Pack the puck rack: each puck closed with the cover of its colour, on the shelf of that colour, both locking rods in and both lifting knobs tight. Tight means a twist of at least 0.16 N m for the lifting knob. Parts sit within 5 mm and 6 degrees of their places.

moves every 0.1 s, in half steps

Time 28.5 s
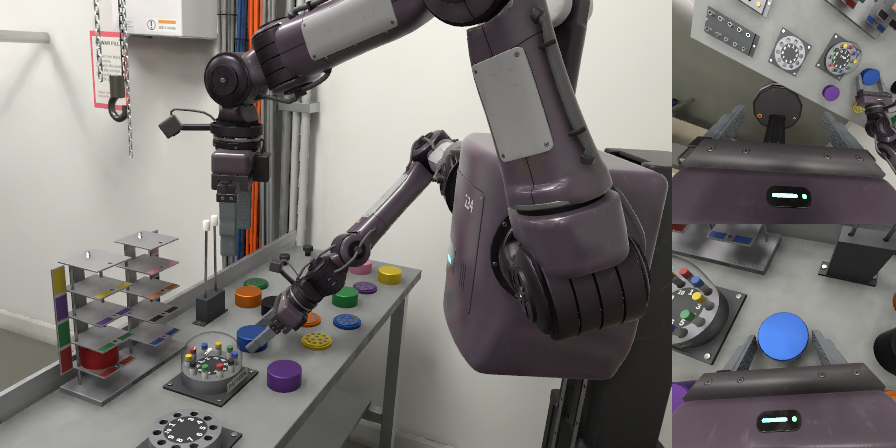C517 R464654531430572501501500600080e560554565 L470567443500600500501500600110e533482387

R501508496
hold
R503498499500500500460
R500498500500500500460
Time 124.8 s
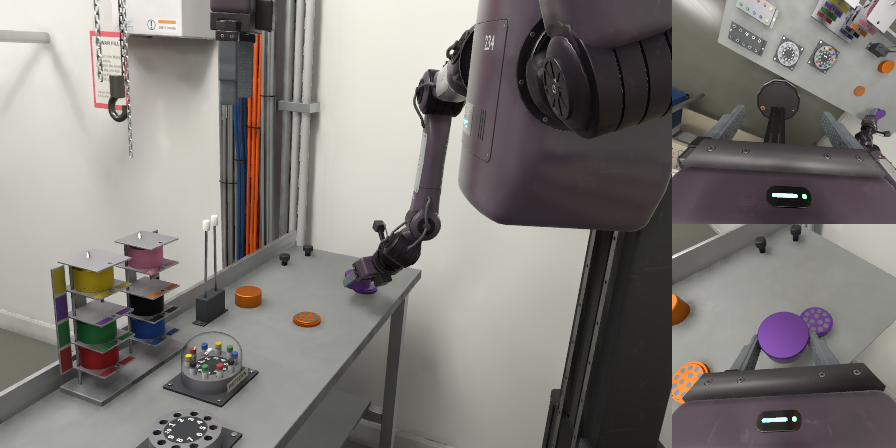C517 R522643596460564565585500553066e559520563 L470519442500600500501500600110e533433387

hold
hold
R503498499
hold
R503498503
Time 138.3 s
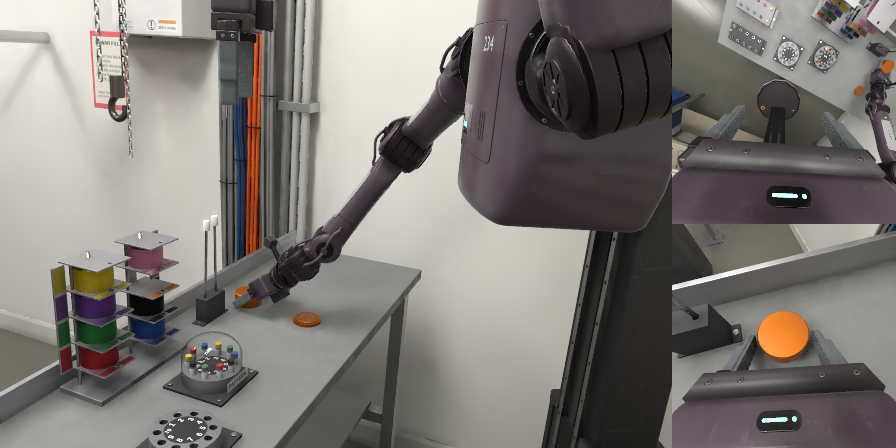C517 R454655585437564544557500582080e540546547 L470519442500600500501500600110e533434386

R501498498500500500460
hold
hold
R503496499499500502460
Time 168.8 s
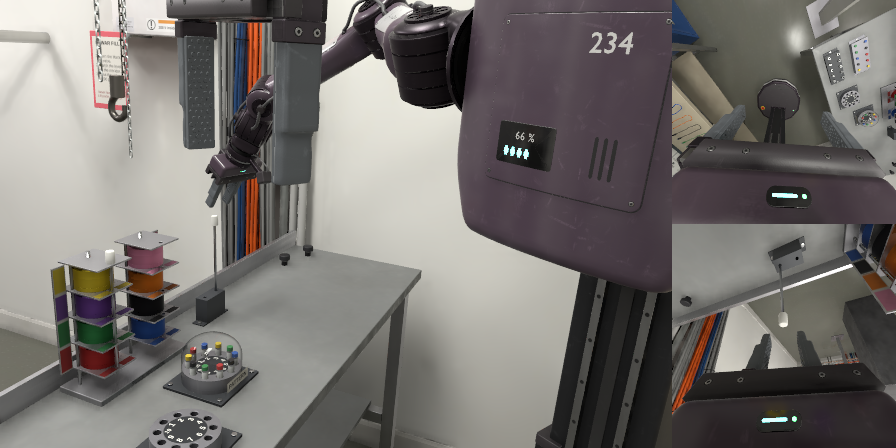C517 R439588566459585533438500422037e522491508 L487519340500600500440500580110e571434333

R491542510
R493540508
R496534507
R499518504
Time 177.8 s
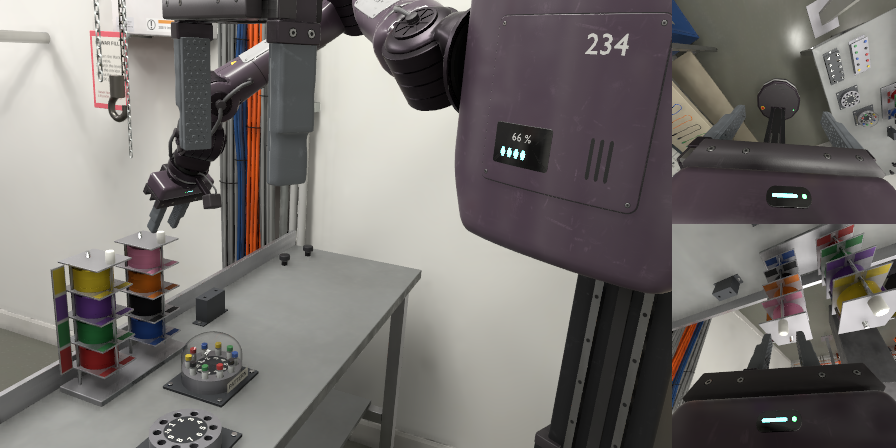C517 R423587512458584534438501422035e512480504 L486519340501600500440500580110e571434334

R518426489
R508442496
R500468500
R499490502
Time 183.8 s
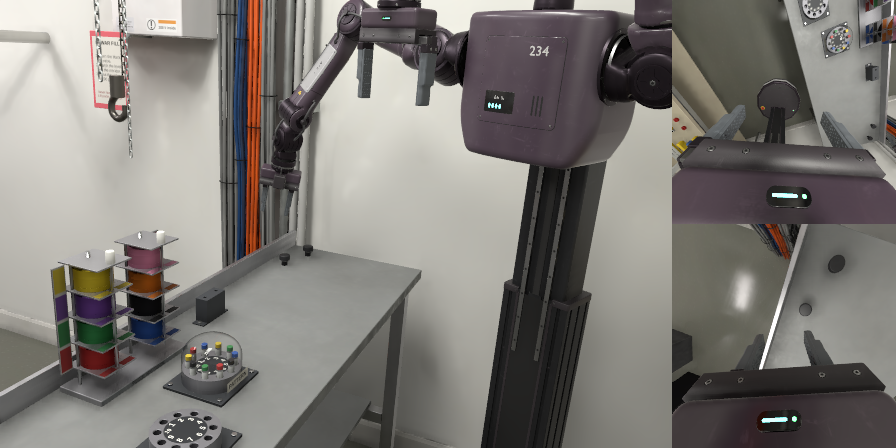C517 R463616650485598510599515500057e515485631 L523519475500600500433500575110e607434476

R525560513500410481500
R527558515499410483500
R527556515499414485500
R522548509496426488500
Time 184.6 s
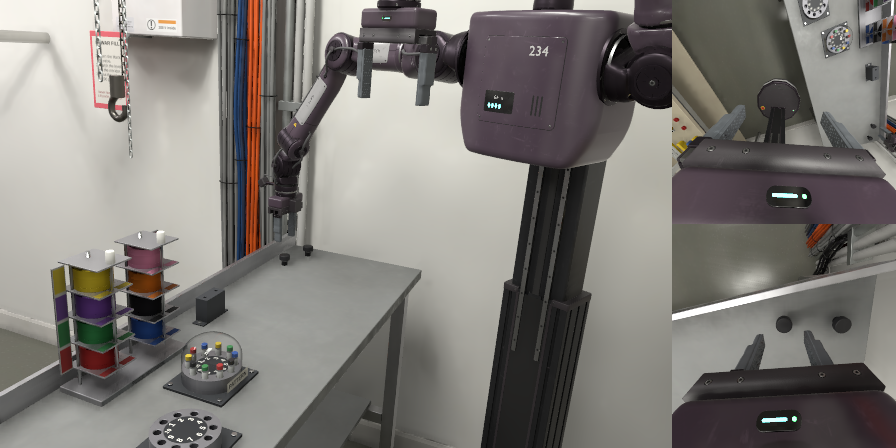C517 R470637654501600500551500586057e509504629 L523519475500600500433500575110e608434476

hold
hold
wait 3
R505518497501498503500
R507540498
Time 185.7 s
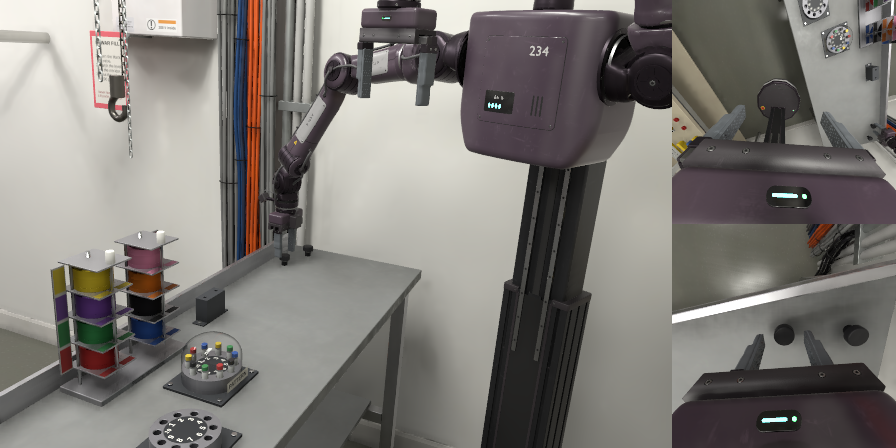C517 R471650654500600500550500587057e509517627 L523519475500600500433500575110e607434476

R504522499
hold
hold
R503498499500500500460
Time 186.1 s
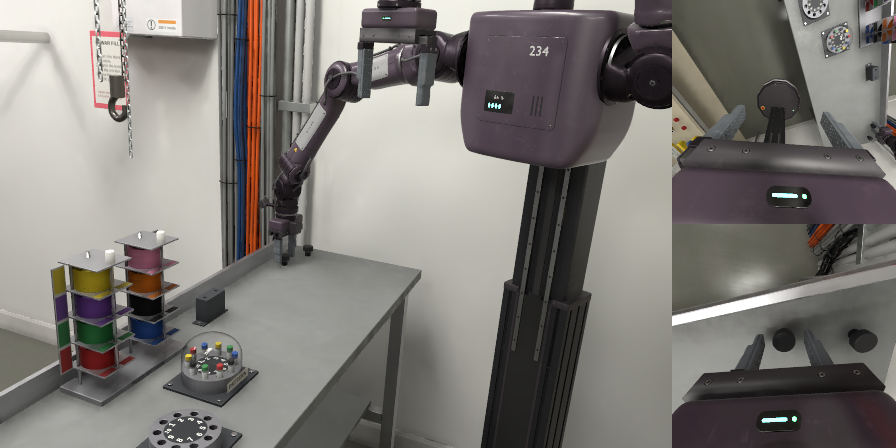C517 R471653654500600500550500587057e510520626 L523519475500600500433500575110e608434476

R502498501500500500460
R503498499500500500460
hold
hold
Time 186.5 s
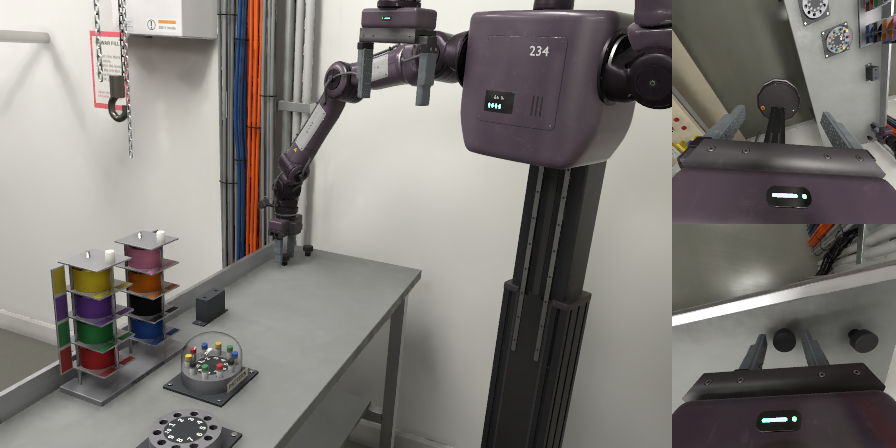C517 R471653654500600500550500587042e510521626 L523519475500600500433500575110e607434476

R504496501499500502460
R504496501499500502469
hold
R503498499
hold
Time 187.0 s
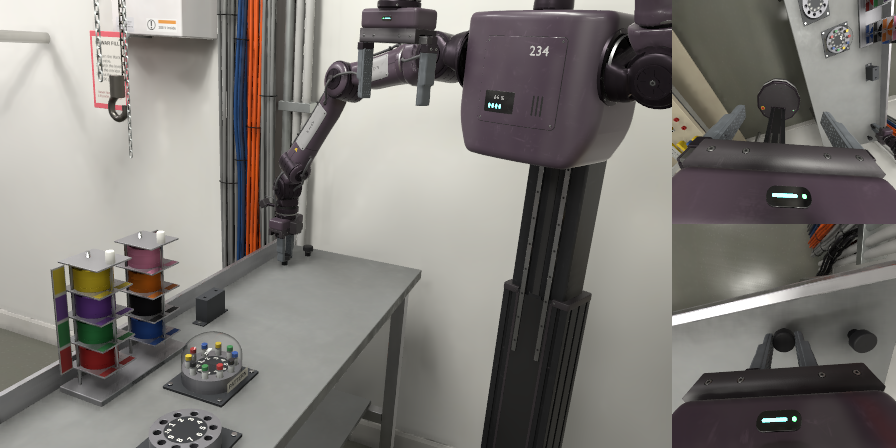C517 R471653654499600500550500587030e510520626 L523519475500600500433500575110e607434476

hold
hold
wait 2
R503466499
R503432499
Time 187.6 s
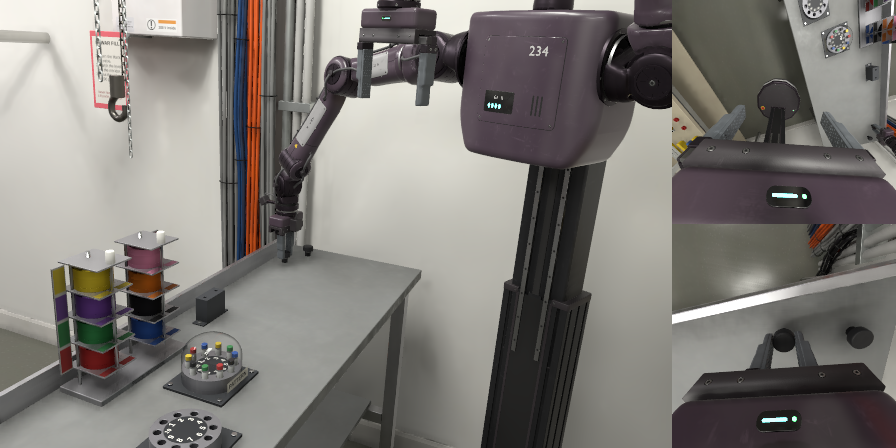C517 R471648654499600500550500586030e510517627 L523519475500600500433500575110e607434476

R501406503
R504398499
R503406499
R503428499
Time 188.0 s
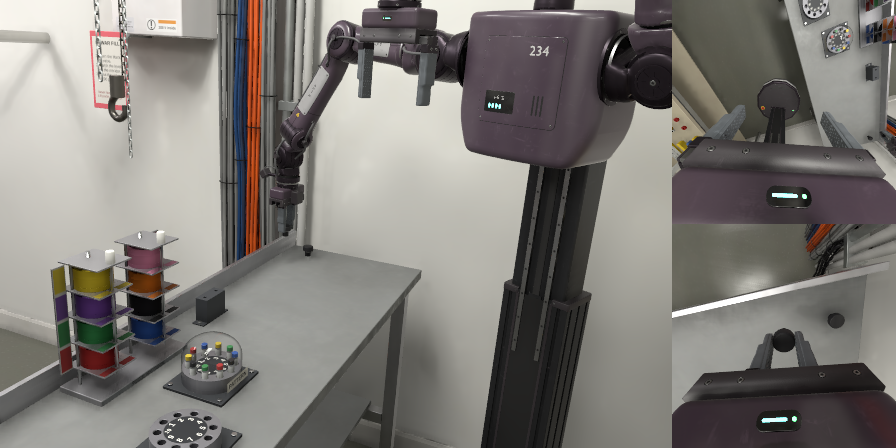C517 R471630654499600501550500587030e510497629 L523519475500600500433500575110e607434476

R503460499
hold
R502498501
hold
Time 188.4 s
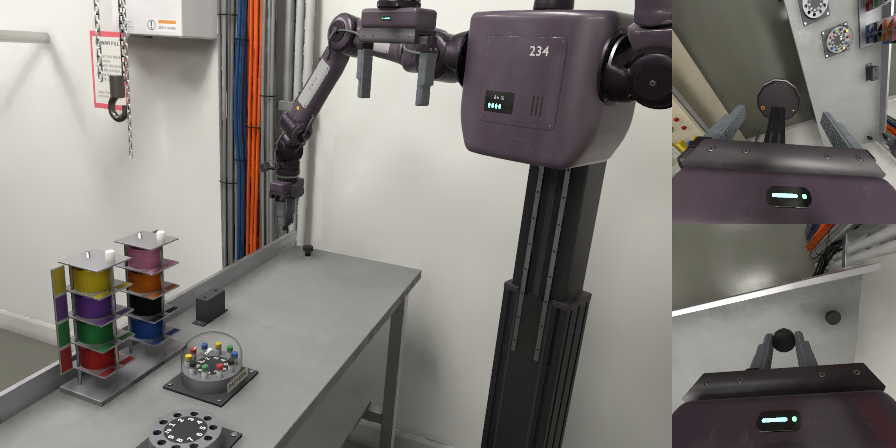C517 R471625654499600500550500587030e511492629 L523519475501600500433500575110e607434476

hold
hold
B502501500
B507503502
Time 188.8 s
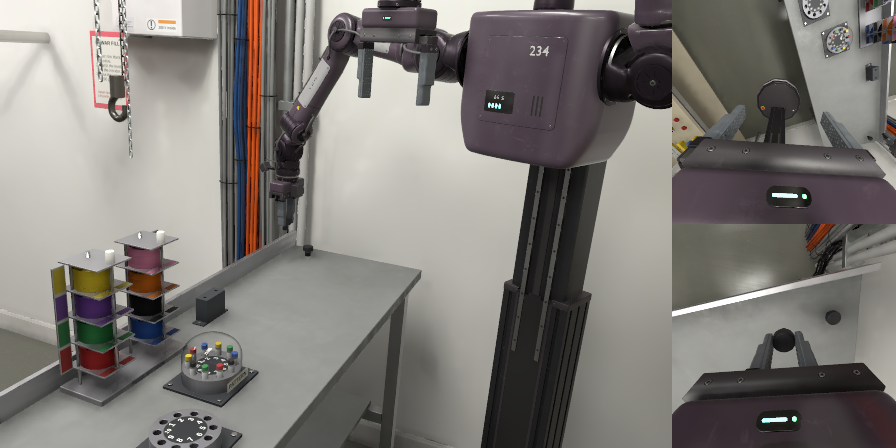C517 R471625654499600500550500587030e510492629 L523519475500600500433500575110e607434476

B515506504
B523510506
B531514508
B537517510
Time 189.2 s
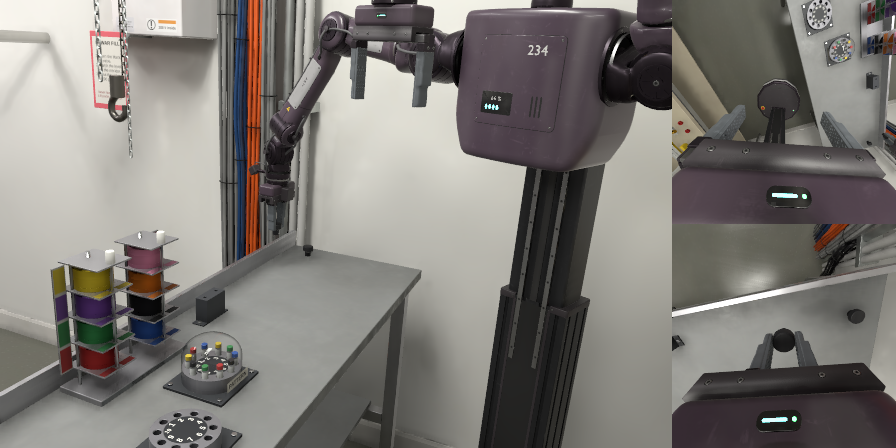C517 R463625640499600500548501588030e505492617 L520519462500600500432500573110e604434466

B542519512
B546520513
B549521514
B551523514
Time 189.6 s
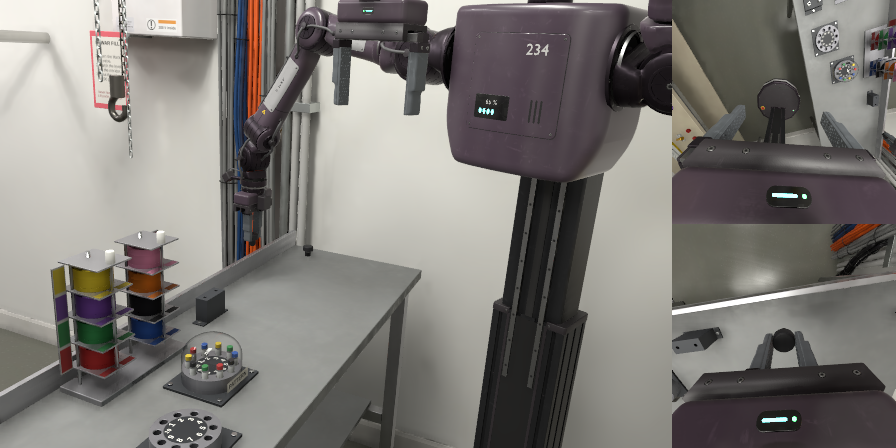C517 R452625616499600500545500589030e493492593 L514519440500600500429500571110e598434446

B551523514
B550523514
B549522513
B546521512
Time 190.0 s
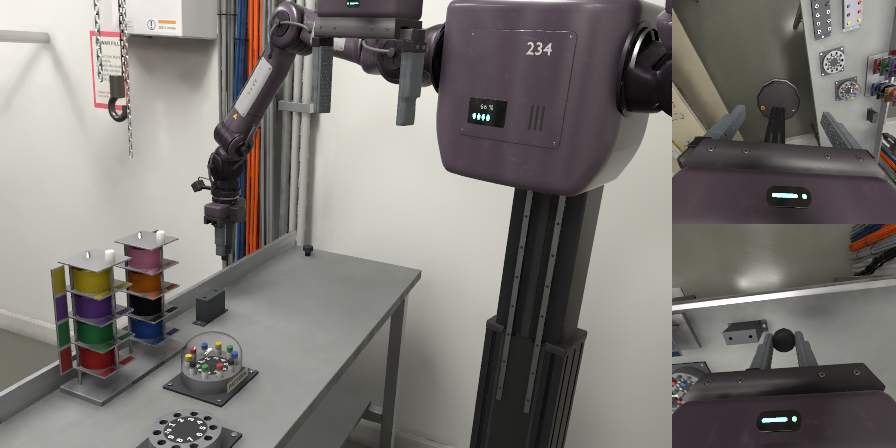C517 R439625587499600500541500591030e481492565 L509519413500600500426500568110e593434423

B541518511
B536516510
B530513509
B522510506
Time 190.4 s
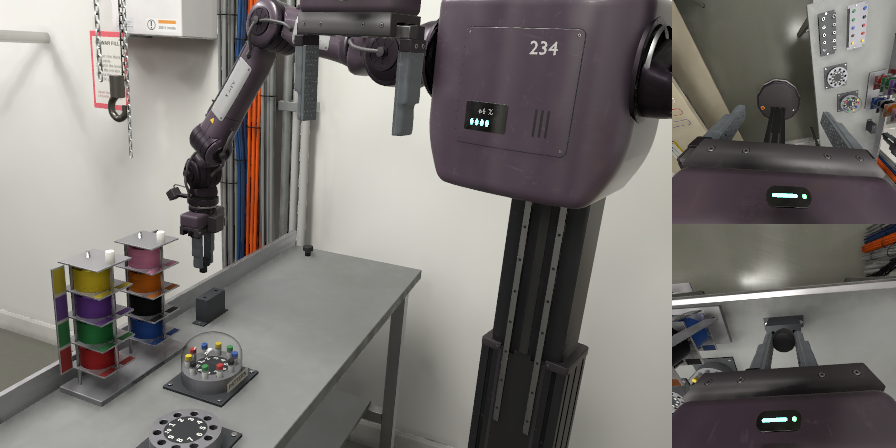C517 R430625563499600500538500592030e473492545 L506519392501600500424500565110e590434406

B515506504
B507503502
hold
hold
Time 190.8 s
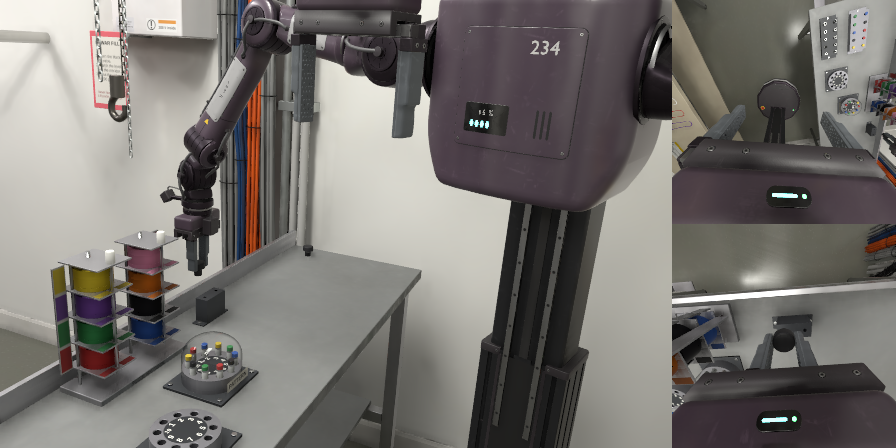C517 R429625560499600500538500593030e472492540 L505519389500600500424500565110e589433402

hold
hold
hold
R498476487500476500500
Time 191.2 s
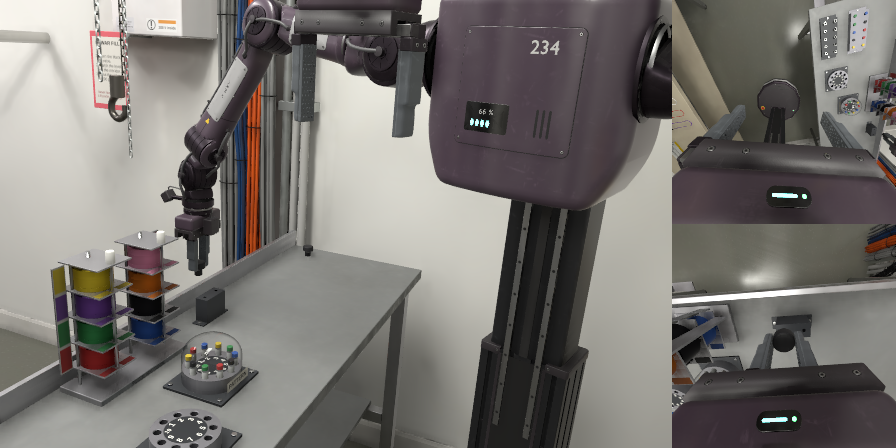C517 R429625560499600500538500593030e472492540 L505519389500600500424500565110e589434402

R495454477501450498500
R490434472501430498500
R487424464500416500500
R486418460500410500500
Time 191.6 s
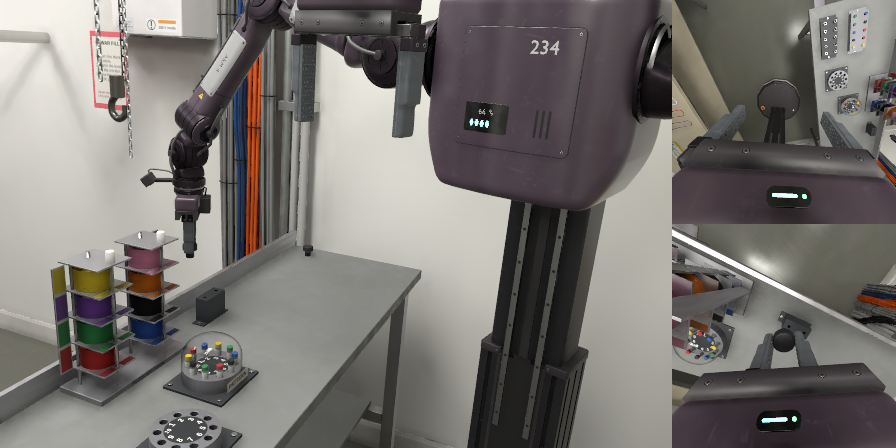C517 R425610552499600500480499598030e472481537 L505519389500600500424500565110e589434402

R485420457500408500500
R485426457500408500500
R484432459498408499500
R484440459499408497500
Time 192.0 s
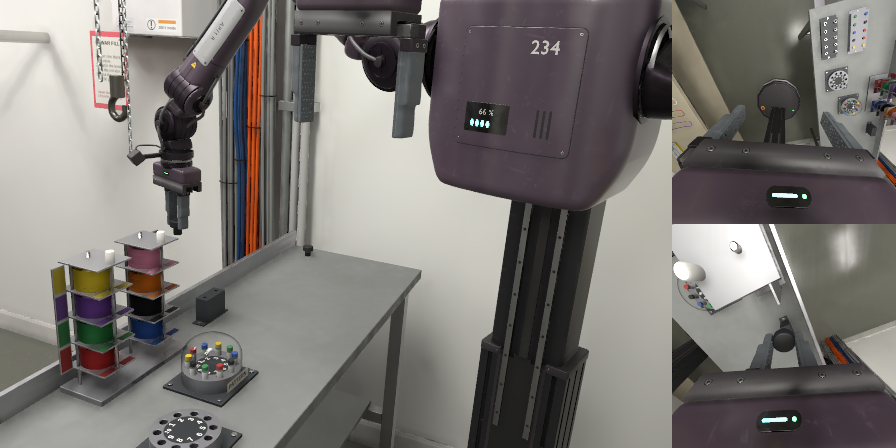C517 R422596544499600500426499568030e473467529 L505519389500600500424500565110e589434402

R484448459500408500500
R484458459500408500500
R486466460498408499500 L506498502
R484474459498408499500
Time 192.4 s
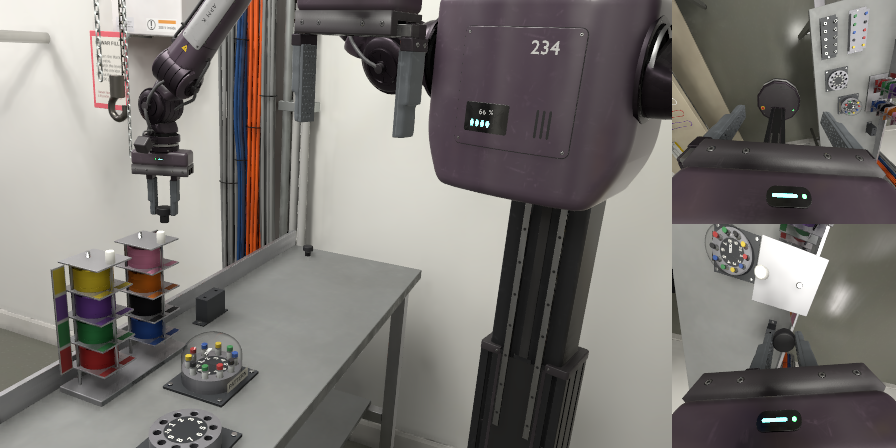C517 R417586534500600500400500495030e471460517 L505519389500600500424500565110e589434402

R484482459500408500500
R484490459500408500500
R486496460500408500500
R485498461499410502500
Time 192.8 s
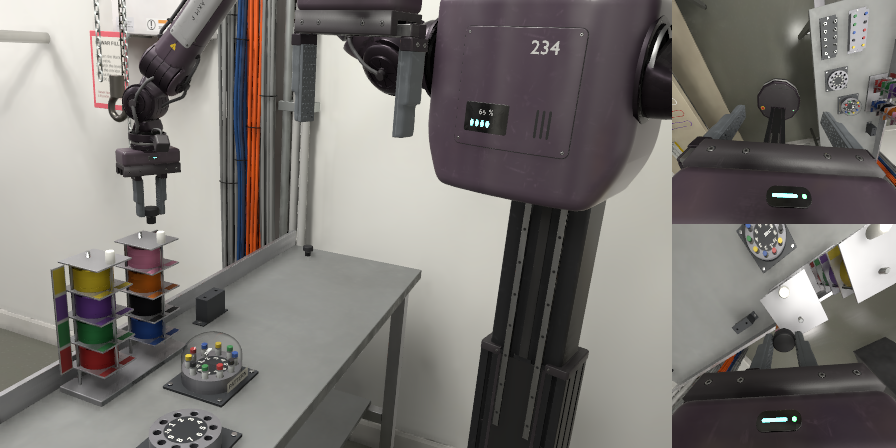C517 R414585526500600500422500437030e468459506 L505519389500600500424500565110e589434402

R485498461497412501500
R488496467500424500500
R492496474500442500500
R498498487500468500500
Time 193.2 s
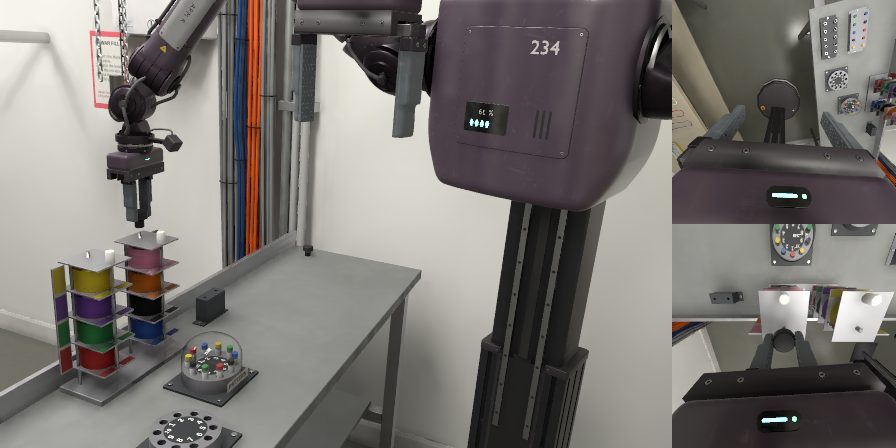C517 R410585518500600500469500405030e466461497 L505519389500600500424500565110e589434402

R501498496
hold
hold
hold
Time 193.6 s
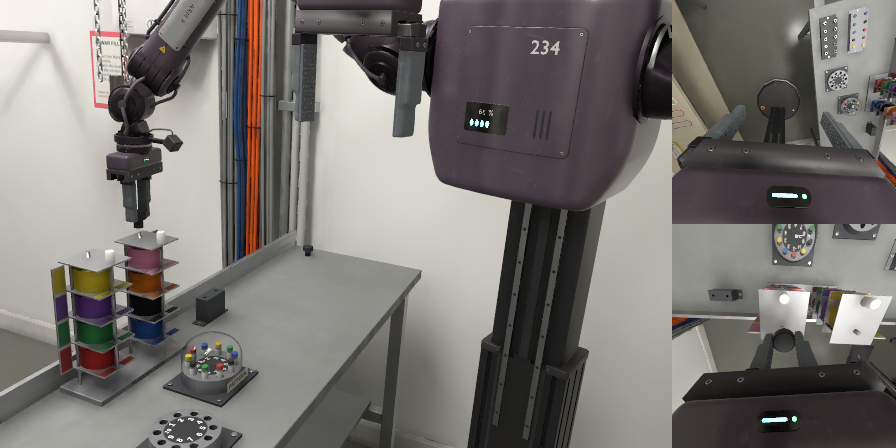C517 R410585518500600500473500404030e465461496 L505519390500600500424500565110e589433402

hold
hold
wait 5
R504498501
hold
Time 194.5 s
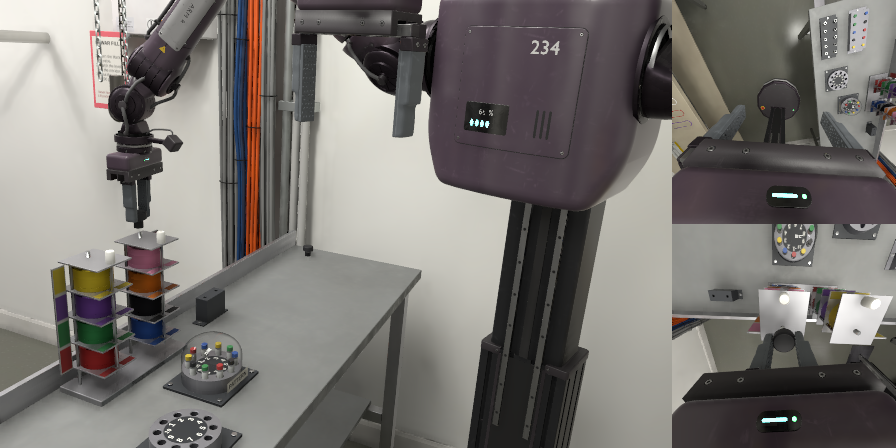C517 R410585518500600500472500404030e465461496 L505519389500600500424500565110e589434402

hold
R506504502499498502500
R509510505
R507512504
R504510501
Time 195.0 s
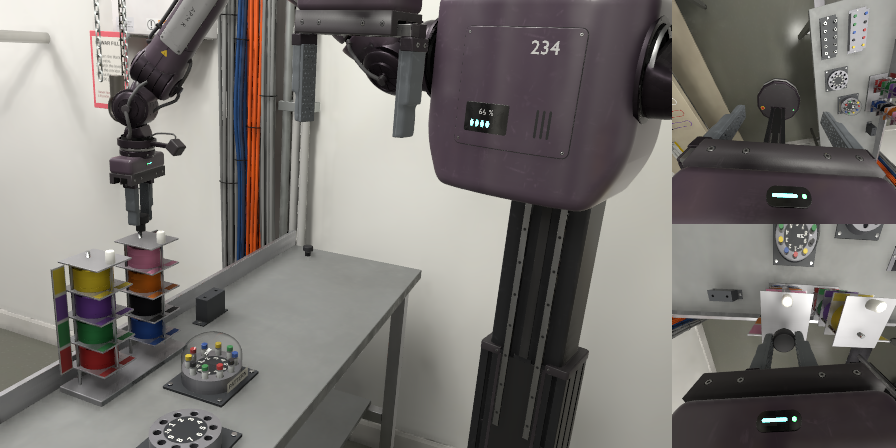C517 R411587519500600500473500404030e465462497 L505519389500600500424500565110e589434402

R503510499
R504508499
R504504499
hold
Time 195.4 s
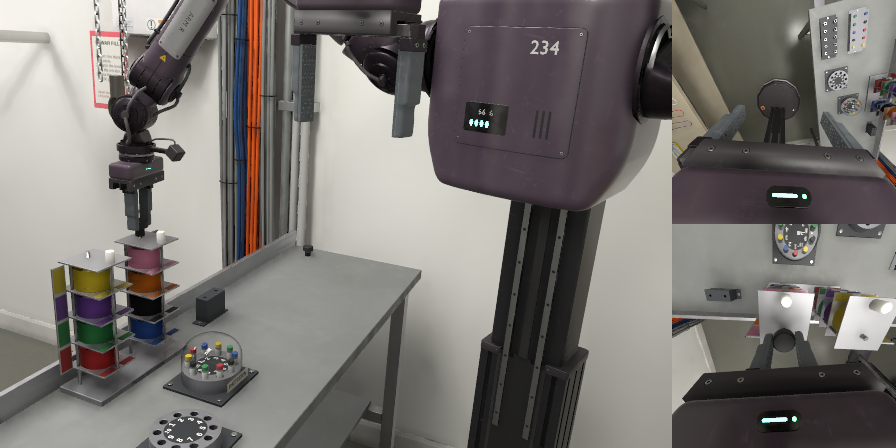C517 R410589518500600500473500404030e464464497 L505519389500600500424500565110e589434402

hold
R506498502500548500500
R506498502500598500500
R506498502500614500500
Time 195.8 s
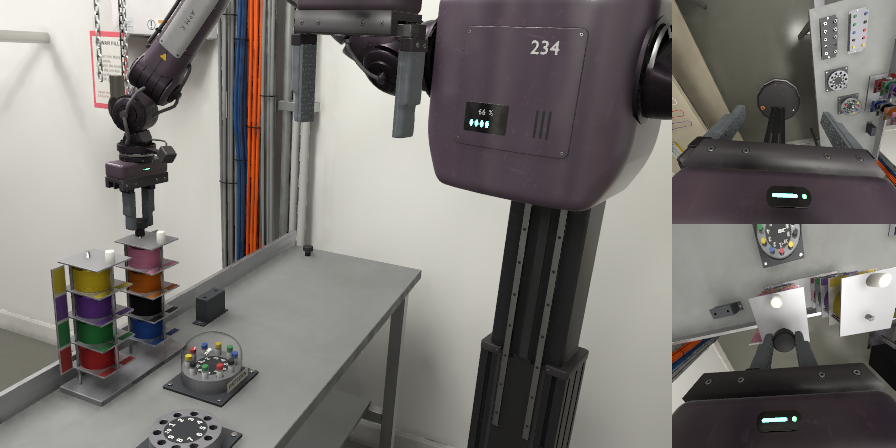C517 R410589518499600500450500414030e465463501 L505519389500600500424500565110e589433402

R506498500500616500500
R506498500500616500500
R504498499500614500500
R504498499500614500500
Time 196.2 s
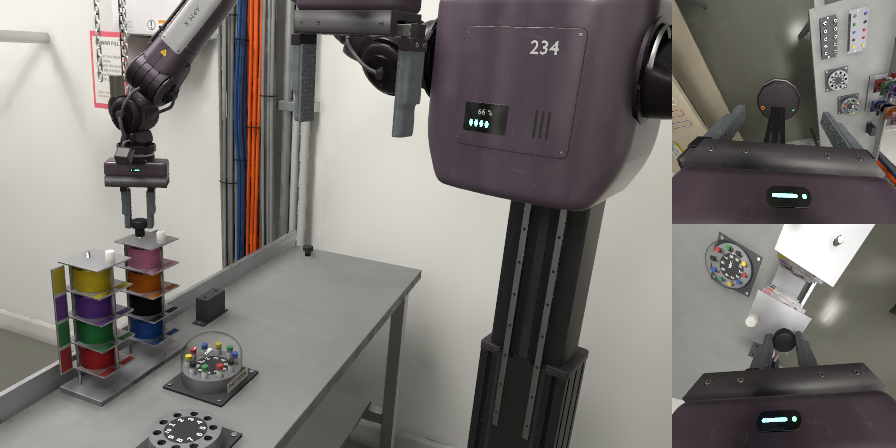C517 R410589518500600501401500484030e467463511 L505519390500600500424500565110e589433402

R504498501500616500500
R504500501498616499500
R504500501499616502500
R504498501500616500500
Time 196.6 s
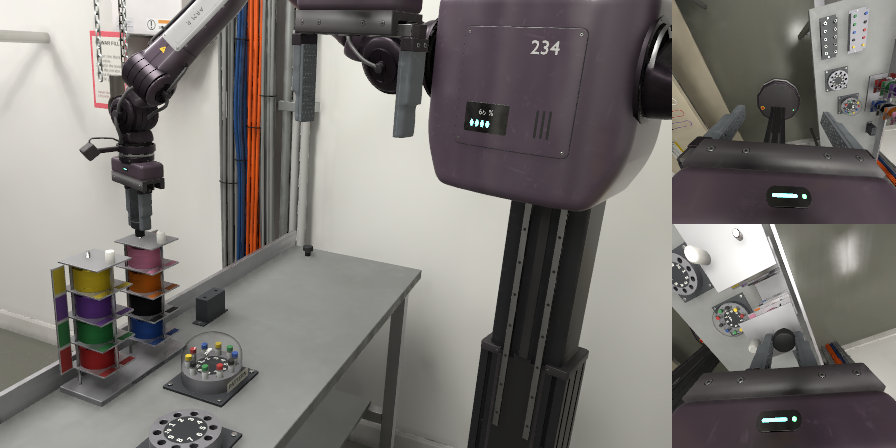C517 R410589518500600501433499574030e469466522 L505519389500600500424500565110e589433402

R504500501500614500500
R504500501500616500500
R504500501499616502500
R504500501500616500500
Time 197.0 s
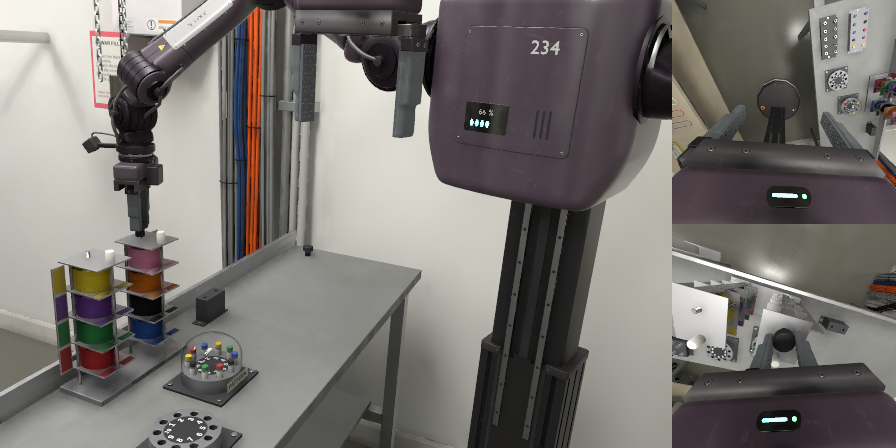C517 R410589518500600500515500599030e471472530 L505519389500600500424500565110e589434402

R506500502500614500500
R506500502500614500500e503528522
R506500502500616500500
R506500502500616500500
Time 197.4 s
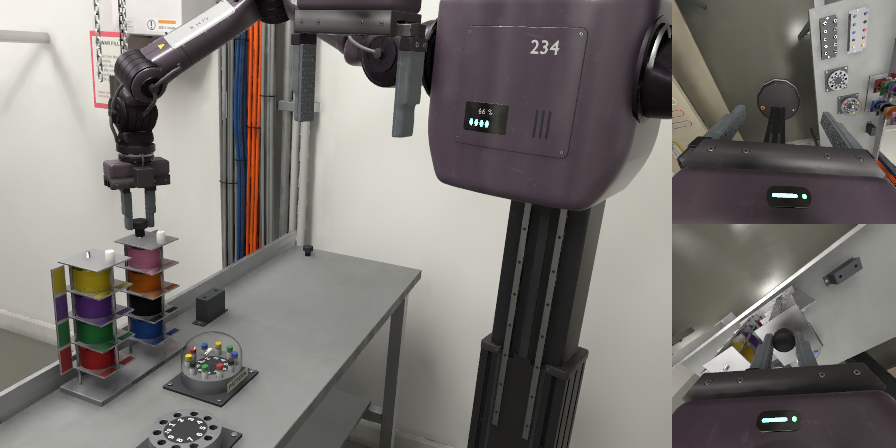C517 R410589518500600500586500552030e473478536 L505519389500600500424500565110e589433402

R506500502500616500500
R506500502500616500500
R506500502500616500500
R506500502500614500500
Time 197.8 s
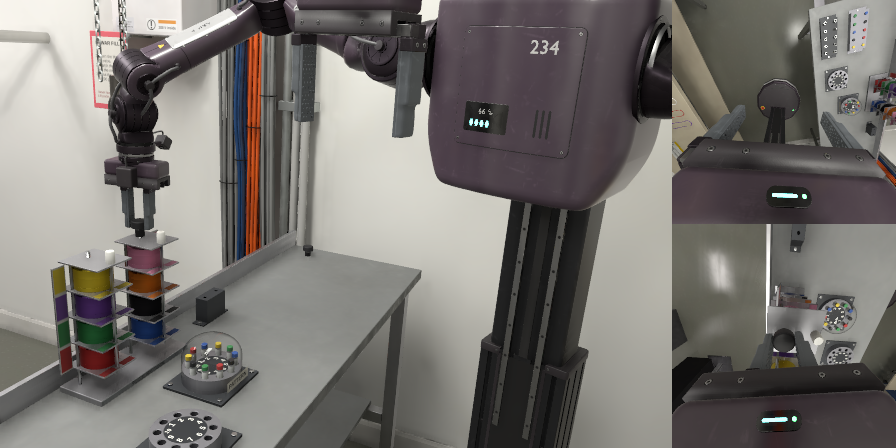C517 R410589518500600500594500466030e474483540 L505519389500600500424500565110e589433402

R506500502500614500500
R506500502500616500500
R506500502500616500500
R506500502500616500500
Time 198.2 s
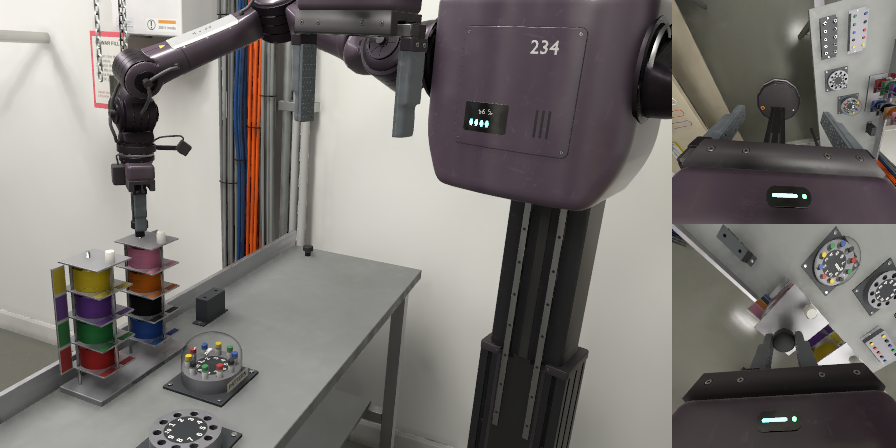C517 R410589518500600500544500410030e474486542 L505519389500600500424500565110e589433402

R506500502500616500500
R506500502500616500500
R506500502500608500500
R506500500500566500500
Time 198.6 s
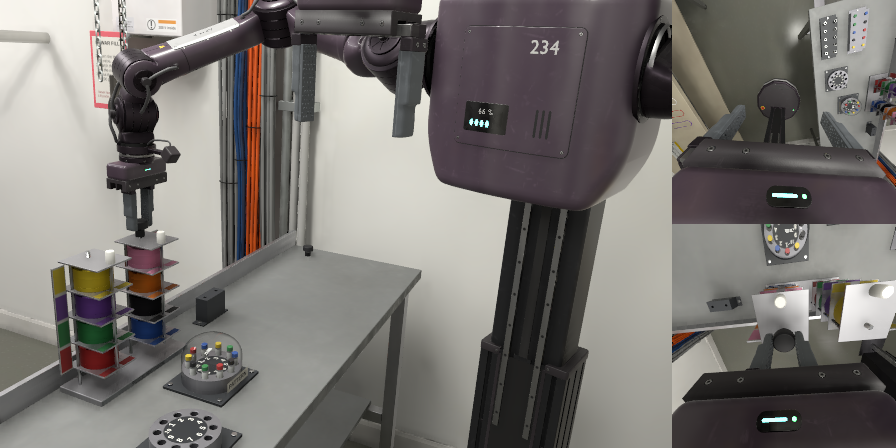C517 R410589518499600500451500413030e475489543 L505519389500600500424500565110e589433402

R506500500500522500500
hold
hold
R506500500500500500510
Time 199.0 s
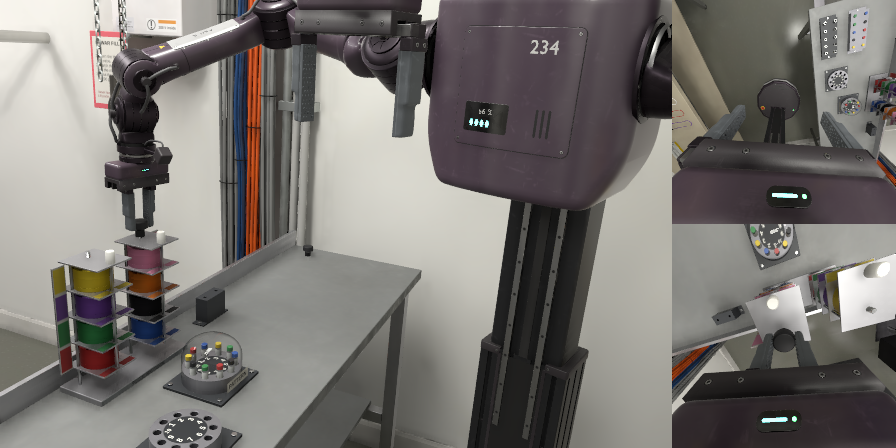C517 R410589518499600500442500419030e475489543 L505519389500600500424500565110e589433402

hold
hold
R504498501
R501496503500490500500
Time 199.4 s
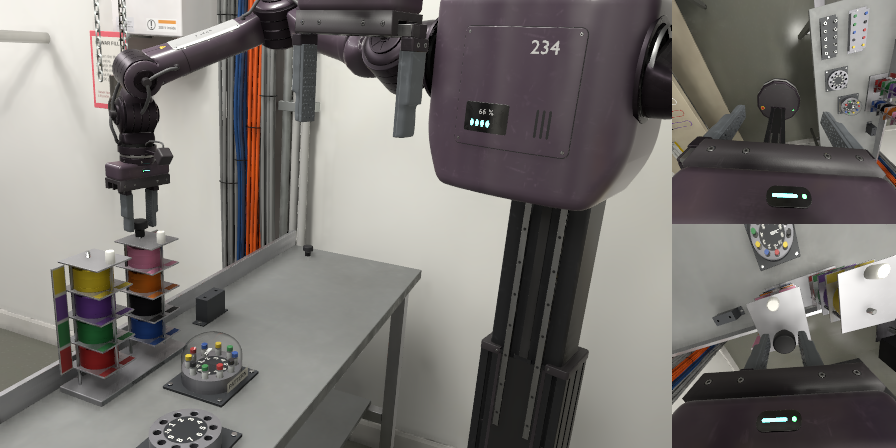C517 R411590518500600500442500419040e475489543 L506519389500600500424500565110e589433402

R501498503500452500500
R504498501500410500500
R504498501500392500500
R504498501500388500500
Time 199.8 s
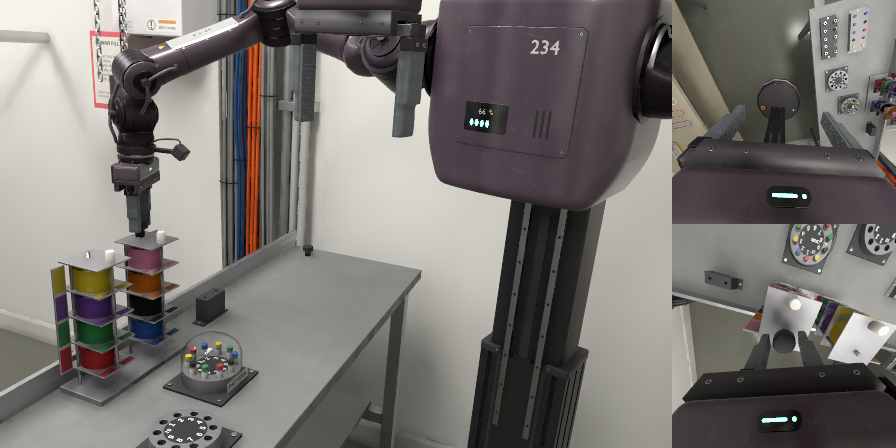C517 R411590518500600500495500400040e474488542 L505519389500600500424500565110e589433402

R504498501500388500500
R504496499499388502500
R504496499499388502500
R504496501500390500500
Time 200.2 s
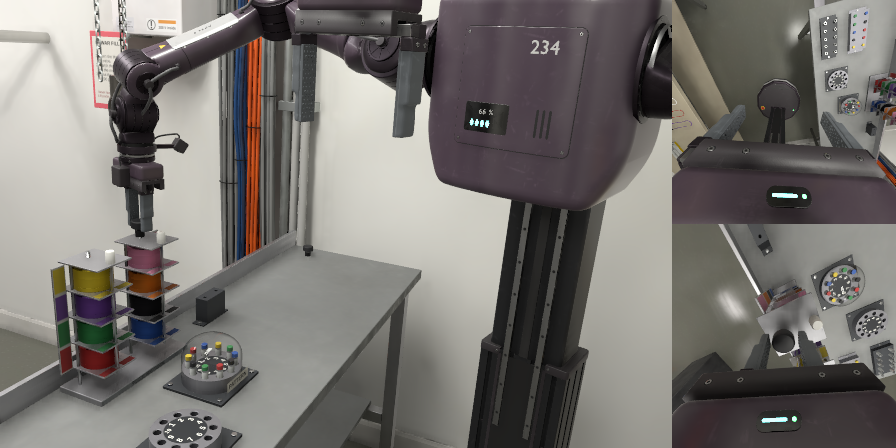C517 R411589518500600500579500439040e474485541 L505519389500600500424500565110e589433402

R504498501500390500500
R504498501500388500500e492484485
R504498499500388500500
R504498499499388502500
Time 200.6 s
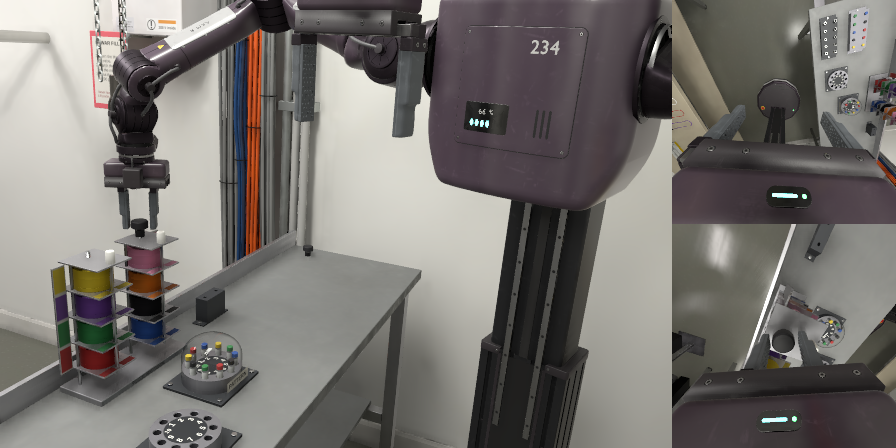C517 R411590518501600500598499519040e473481538 L505519389500600500424500565110e589433402

R504498501499388502500
R504498501500388500500
R504496501500390500500
R504498501499390502500
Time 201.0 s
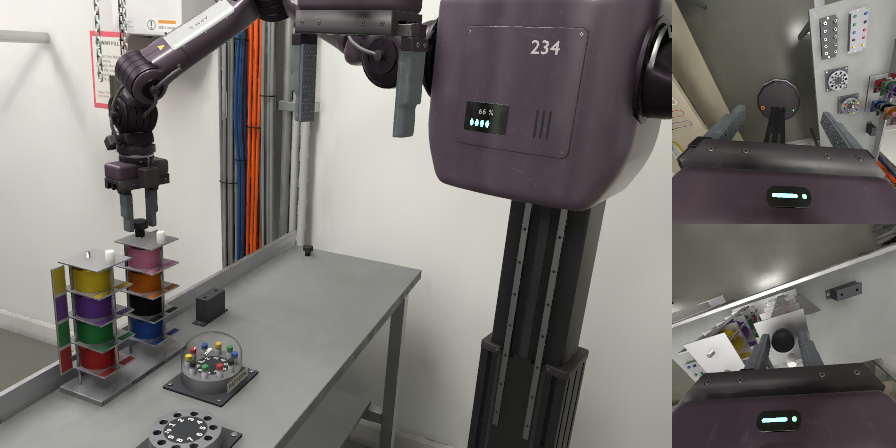C517 R411590519501600500550500587040e472476534 L505519389500600500424500565110e589433402

R503498499499388502500e490474467
R504498499500388500500
R504496501500388500500
R504496501500390500500
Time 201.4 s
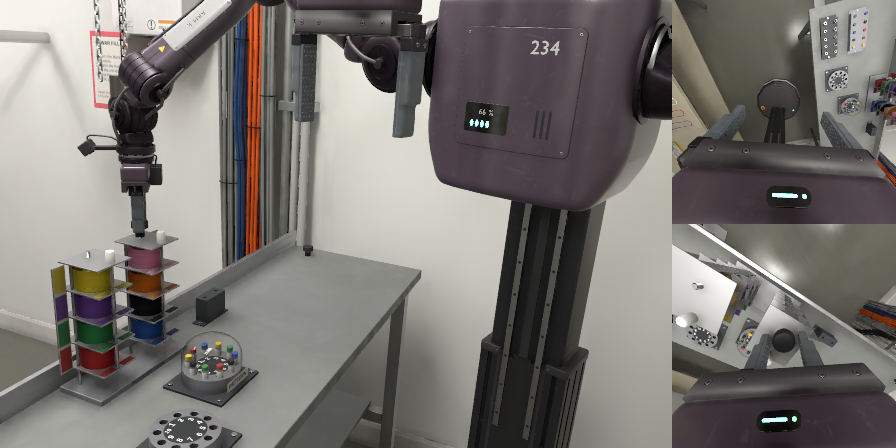C517 R410590518500600501467500594040e470470527 L505519389500600500424500565110e589434402

R504498501500390500500
R504498501500390500500
R504496499498390499500
R504496499497388501500
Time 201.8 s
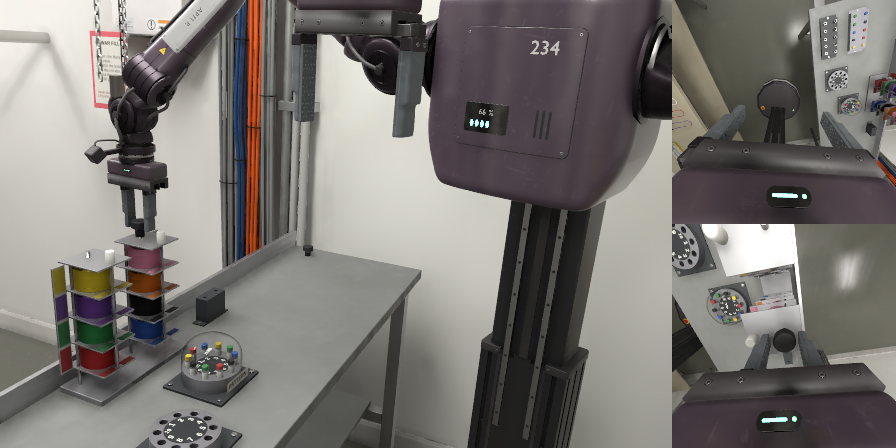C517 R411590518500600500407500538040e468465518 L505519389500600500424500565110e589434402

R504498501499388502500
R504498501500390500500
R504498501500390500500
R502496501500388500500
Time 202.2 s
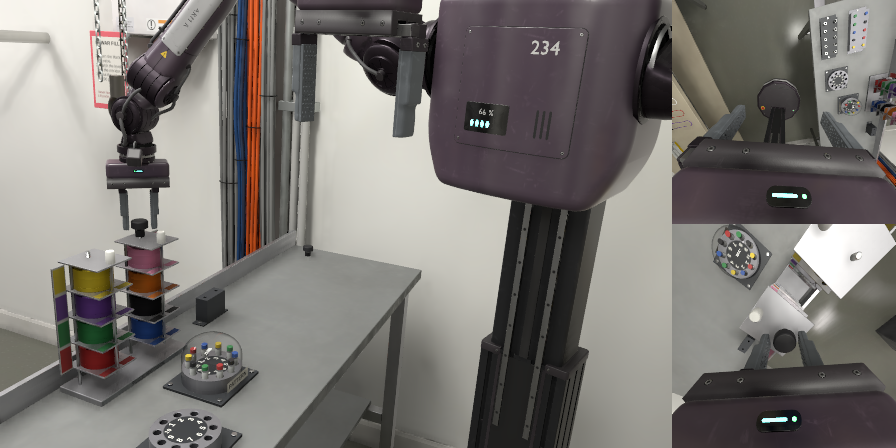C517 R411590518500600500411500455040e467463509 L505519389500600500424500565110e589434402

R504498501500388500500
R503498499500396500485
R504498501500438500500
R504496501500480500500
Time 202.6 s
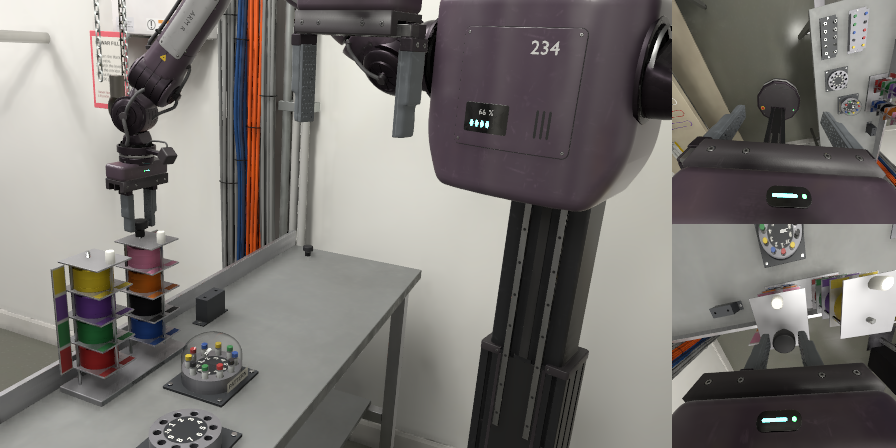C517 R411590518500600500452500412040e465463501 L505519389500600500424500565110e589434402

hold
L504498501
R504498501500500500500
R504498501500508500500
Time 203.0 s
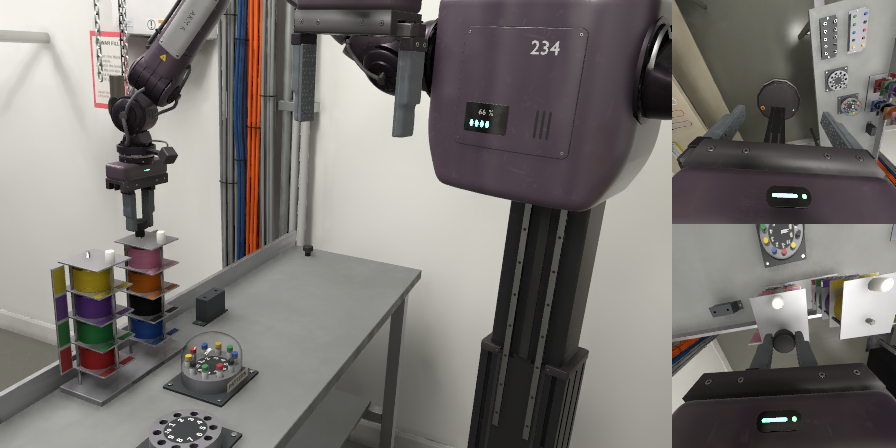C517 R411590518500600500452500412031e465463501 L505519389500600500424500565110e589434402

R504498501500546500492
R504498501500588500500
R504498501499606502500
R504498501499610502500
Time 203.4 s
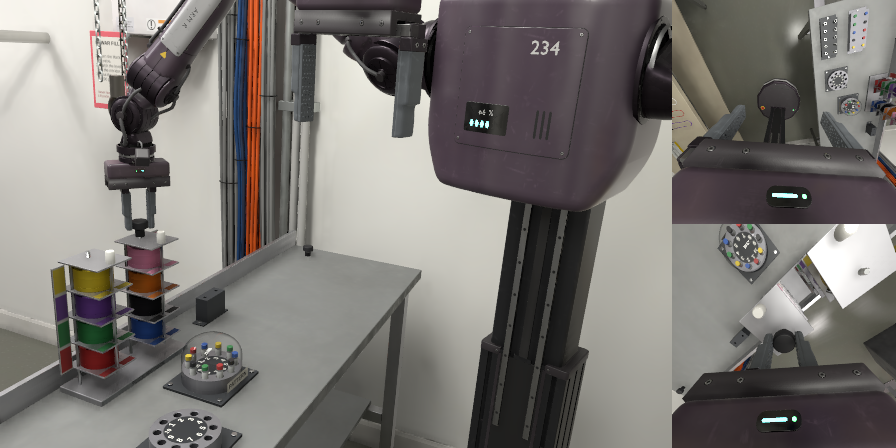C517 R410590518500600500413500450030e466463507 L505519389500600500424500565110e589434402

R504498501500610500500
R504498501500610500500
R506498502499610502500
R506498502500610500500
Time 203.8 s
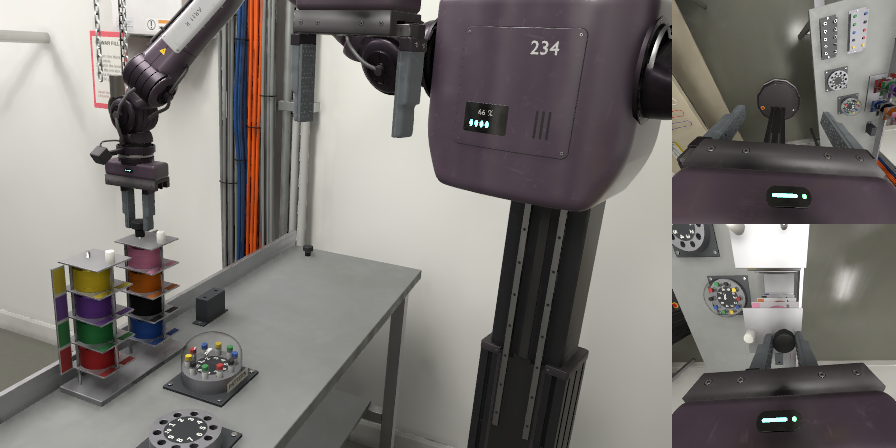C517 R410590518500600500409500542030e468465517 L505519389500600500424500565110e589434402

R506498502500610500500
R506498502500610500500
R506498502500608500500e503524530
R506498502500610500500
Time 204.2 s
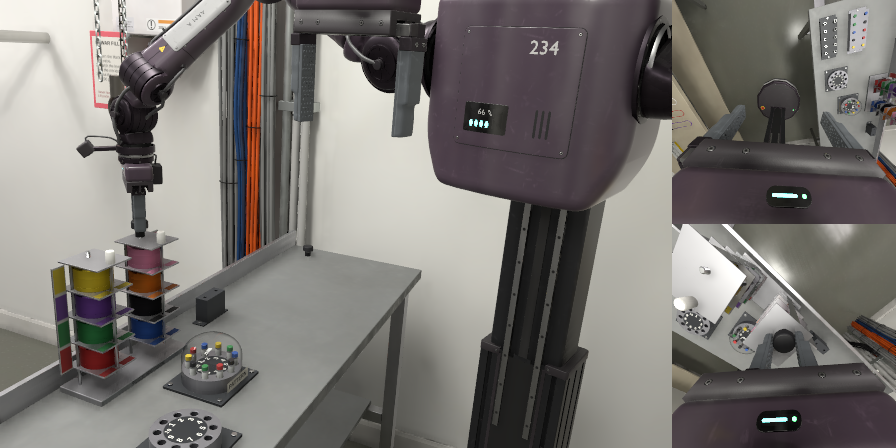C517 R410590518500600500470500596030e470469526 L505519389500600500424500565110e589434402

R506498502500610500500
R506498502500610500500
R506498502500610500500
R506498500500610500500
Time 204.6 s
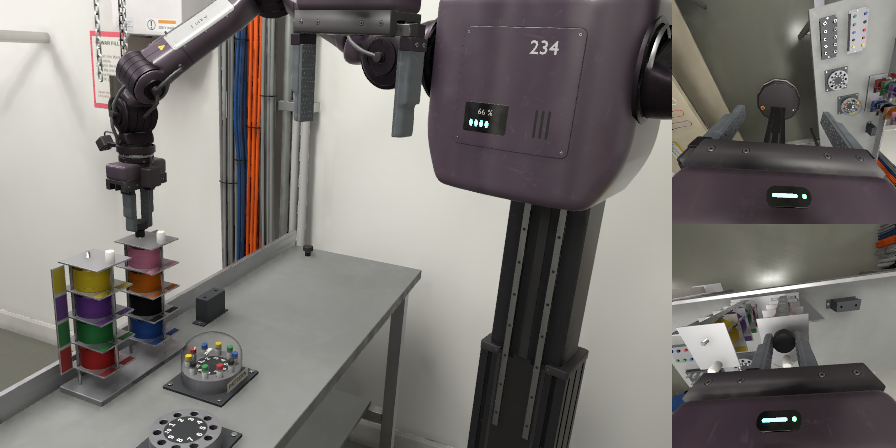C517 R410590518500600500552500585030e472475533 L505519389500600500424500565110e589434402

R506498500500610500500
R506498500500608500500
R506498500500610500500
R506498500500610500500
